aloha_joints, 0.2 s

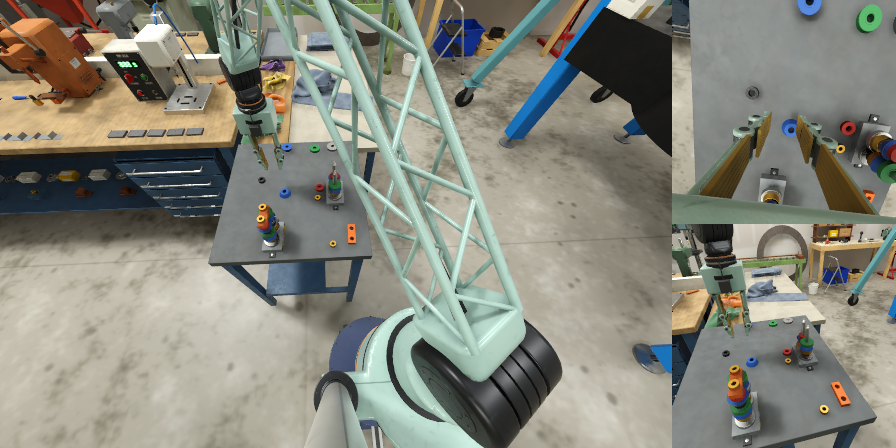R joints -31 47 94 -1 40 32, 741 430 139, -1 -2 -100, 0 -100 2, 46. Torso joints 260. Camera 47 206 793, 51 -3 -86, -5 -100 0
[-0.547, 0.827, 1.637, -0.012, 0.700, 0.555, 0.26, 0.260]

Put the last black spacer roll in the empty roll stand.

[-0.574, 0.885, 1.568, 0.000, 0.685, 0.572, 0.26, 0.260]
